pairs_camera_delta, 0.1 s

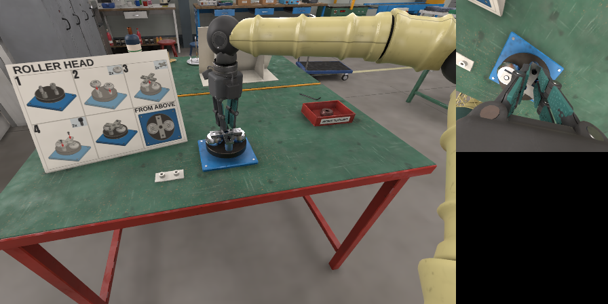R -7 -95 649, 0 77 64, 88 -31 37, 19. Camera 1264, 0 -77 -64

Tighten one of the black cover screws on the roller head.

position x=+2 y=-1 z=+2 rotation rx=+0.0 ry=-8.0 rz=-6.5
